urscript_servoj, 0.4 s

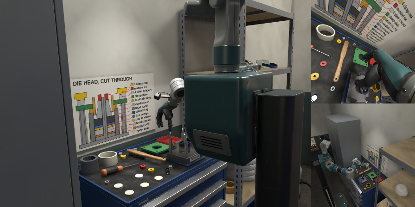R joints 108 67 -113 122 56 -71 78, 515 -249 183, 0 -1 -100, 96 -27 0, 70, tips 15 4 124, 23 89 125, 6 89 126, -10 40 66, -22 39 59. Torso joints 848. Base. Camera -296 634 496, 69 -70 -16, -72 -70 -4
servoj([1.8934, 1.1726, -1.9746, 2.1347, 0.9764, -1.2365, 1.3613])
rq_move(69)
set_thumb([0.015, 0.004, 0.124])
set_index([0.023, 0.089, 0.125])
set_middle([0.006, 0.089, 0.126])
set_ring([-0.010, 0.040, 0.066])
set_little([-0.022, 0.039, 0.059])
set_torso([0.848])
set_base([0.000, 0.000, 0.0000])

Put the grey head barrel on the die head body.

servoj([1.7889, 0.8217, -1.9362, 1.9334, 0.9672, -1.2397, 1.5270])
rq_move(49)
set_thumb([0.015, 0.001, 0.124])
set_index([0.023, 0.093, 0.125])
set_middle([0.006, 0.094, 0.126])
set_ring([-0.010, 0.040, 0.065])
set_little([-0.021, 0.039, 0.059])
set_torso([0.850])
set_base([0.000, 0.000, -0.0003])
